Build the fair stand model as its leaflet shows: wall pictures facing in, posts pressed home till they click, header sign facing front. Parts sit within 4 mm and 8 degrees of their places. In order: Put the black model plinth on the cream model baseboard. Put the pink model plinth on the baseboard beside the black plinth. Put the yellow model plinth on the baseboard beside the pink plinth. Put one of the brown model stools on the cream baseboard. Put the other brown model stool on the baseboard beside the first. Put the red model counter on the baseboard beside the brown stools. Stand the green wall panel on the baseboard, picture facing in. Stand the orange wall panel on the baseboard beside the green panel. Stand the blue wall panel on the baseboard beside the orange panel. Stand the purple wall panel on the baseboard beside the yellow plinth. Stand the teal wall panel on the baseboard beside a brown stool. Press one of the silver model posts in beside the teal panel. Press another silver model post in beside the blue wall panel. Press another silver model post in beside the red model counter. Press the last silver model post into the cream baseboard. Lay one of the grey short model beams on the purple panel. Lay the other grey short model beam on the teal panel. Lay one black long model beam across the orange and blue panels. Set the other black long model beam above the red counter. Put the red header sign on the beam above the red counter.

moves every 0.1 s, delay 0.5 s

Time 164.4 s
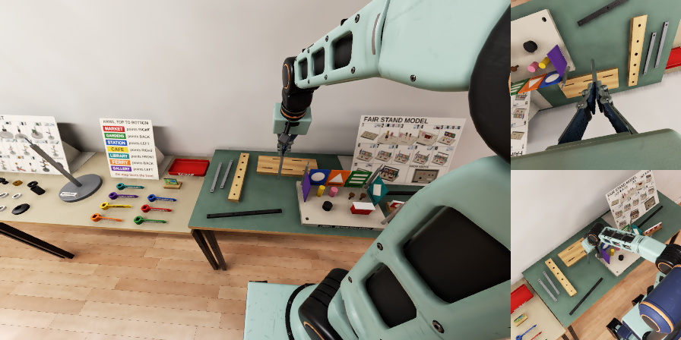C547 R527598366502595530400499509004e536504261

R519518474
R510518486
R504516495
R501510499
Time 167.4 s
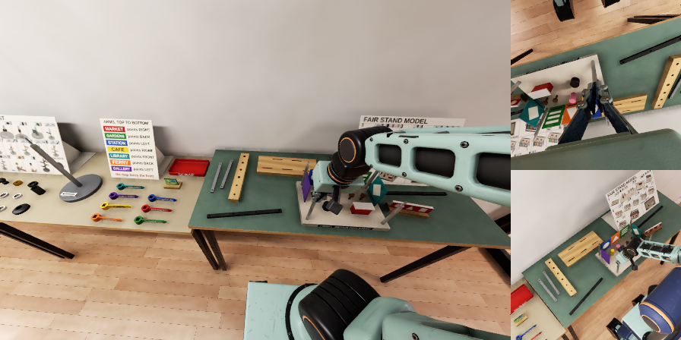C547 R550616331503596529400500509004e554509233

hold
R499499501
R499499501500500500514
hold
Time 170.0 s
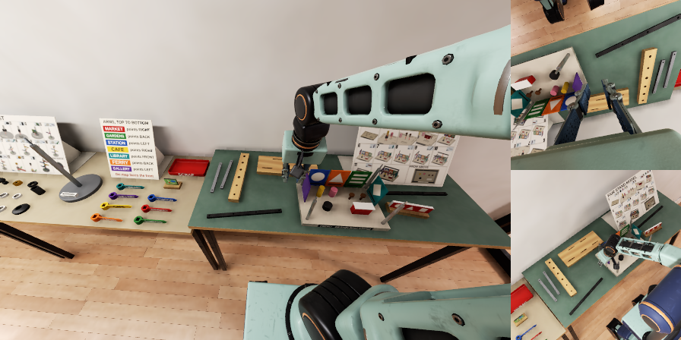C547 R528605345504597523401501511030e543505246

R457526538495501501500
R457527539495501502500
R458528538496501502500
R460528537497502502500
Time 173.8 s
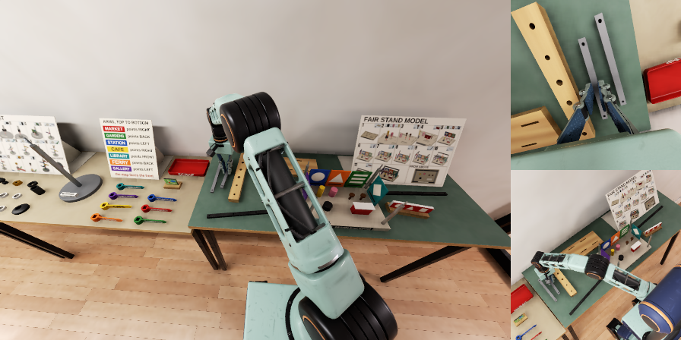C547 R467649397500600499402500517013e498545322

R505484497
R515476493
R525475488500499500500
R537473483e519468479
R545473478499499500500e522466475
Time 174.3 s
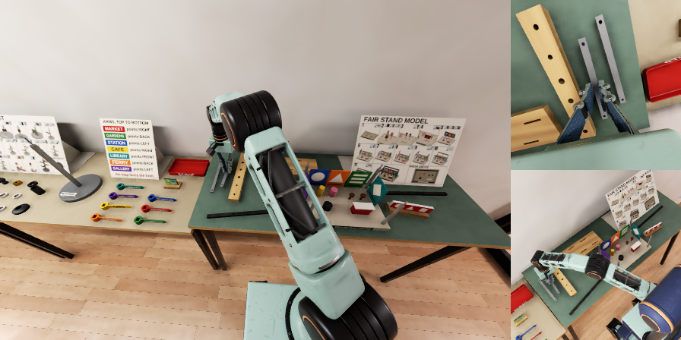C547 R467648397500600499402501517013e498544322

R548473477499499500500
R547474478499498500500
R548474477499498499500
R548473477
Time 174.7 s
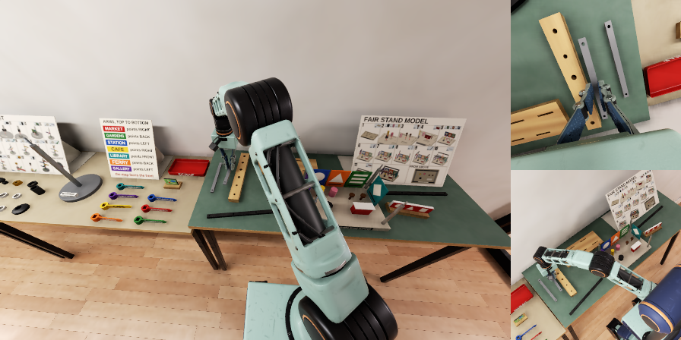C547 R473639394500600500401500517013e502536317

R549471475499499499500
R549471474499498499500
R547470474499498499500
R546470475
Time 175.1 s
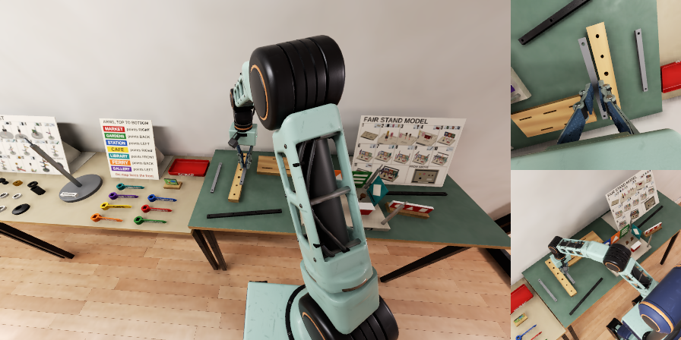C547 R493628384499600500401499515013e513521306

R547471474499498499500
R549474473
R549483474
R548492477498499500500
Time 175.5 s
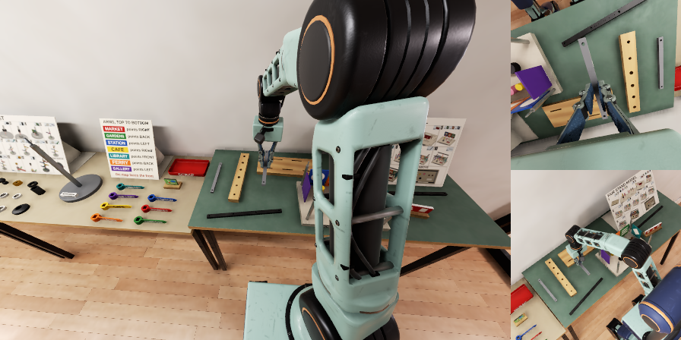C547 R514616373500600501401500513013e523512292

R541503484
R530512491
R516517497
R504516499
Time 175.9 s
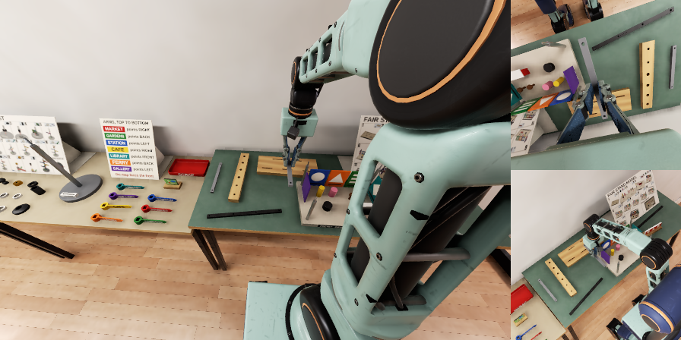C547 R534603361500600500401500510013e532506277

R500509500
hold
hold
hold
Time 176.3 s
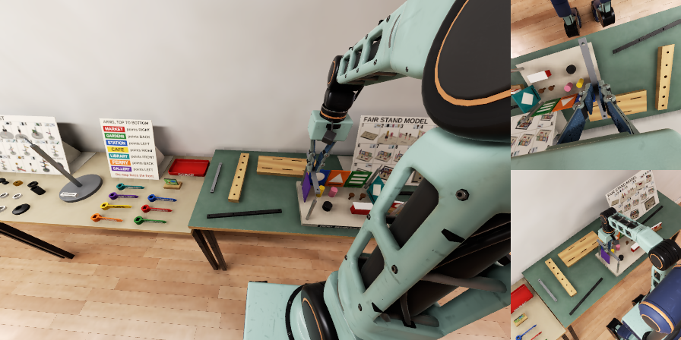C547 R551604353499600499400499509013e535505272

R499501502
R499502503
R499503502
R500504500
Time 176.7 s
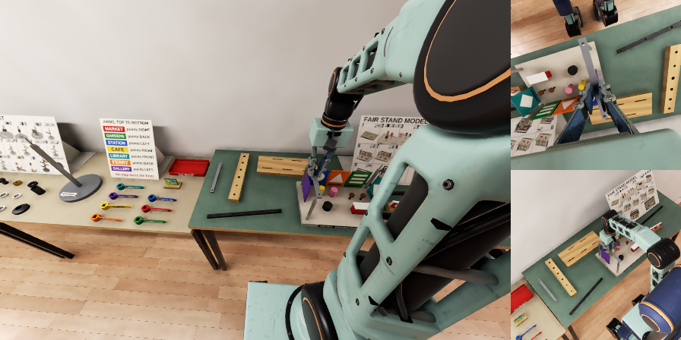C547 R552608353500600499400500509013e535505274

R500505500
R499506501
hold
R500501500
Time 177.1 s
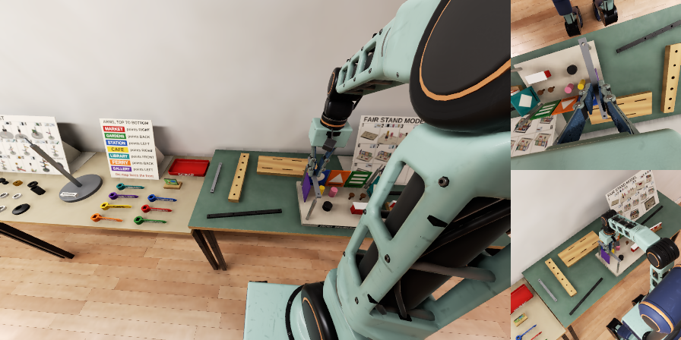C547 R552609354500600499400500509013e535506274

hold
hold
R500505500
R501510500
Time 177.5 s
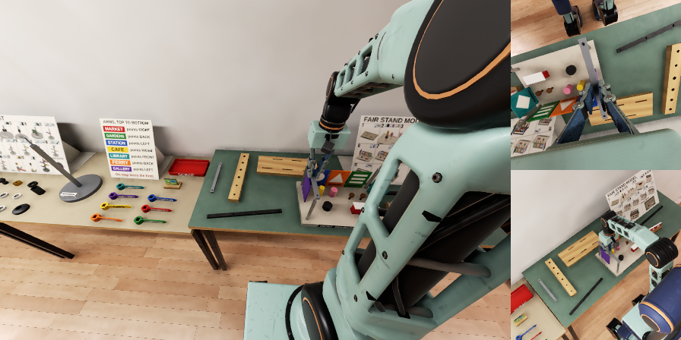C547 R552611354500600499400500509013e535506276

R500512500
R500510499
R500506499
R500502500501500500516
hold
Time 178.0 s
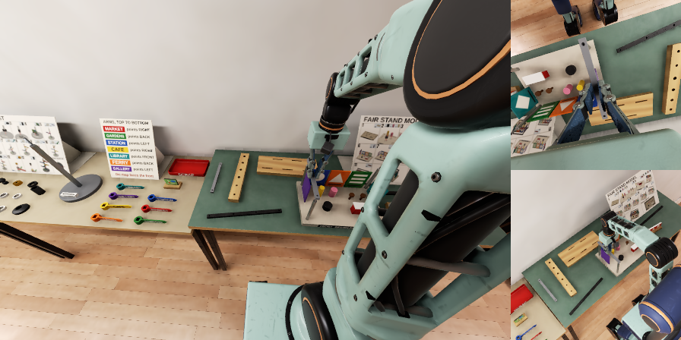C547 R552612354500600499400500509013e535506276

hold
hold
hold
hold
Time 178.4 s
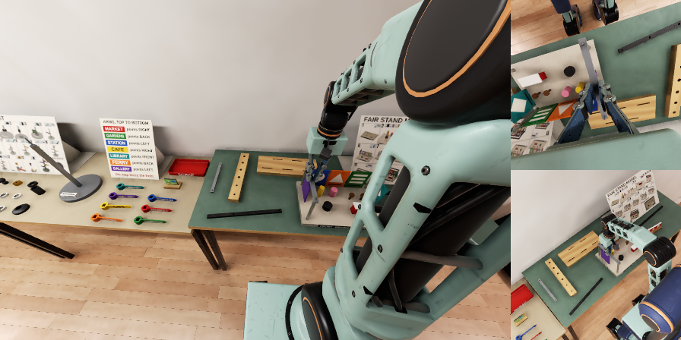C547 R552616354500600499400500509013e535506278

R499491501
R496482502
R489479504500500500504
R480483506
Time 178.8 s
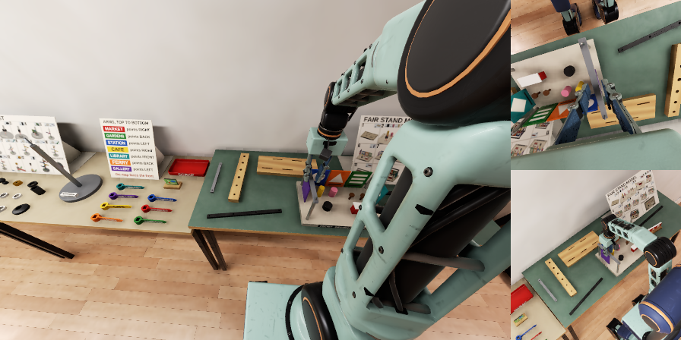C547 R552616354500600500400500509029e535506277

R466490512
R454497517500500500497
R445505521
R444511522500500500500
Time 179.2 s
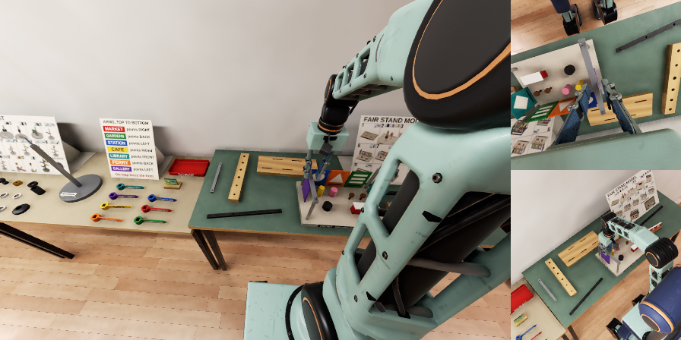C547 R551611354500600500400500509029e535506276

R442515522
R439518522
R441522519e474514526
R446525516
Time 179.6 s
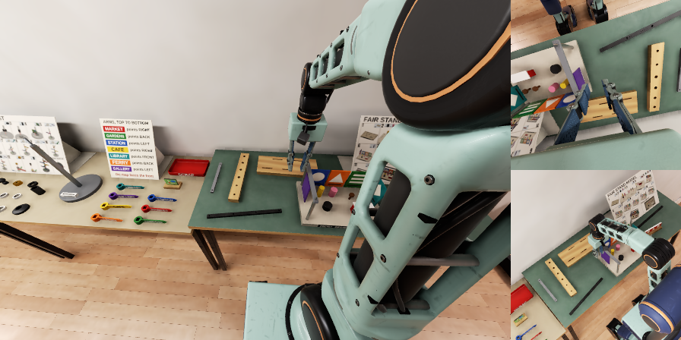C547 R534607360500600499400500509030e532506277

R448527517
R449527520
R446527521
R443526520
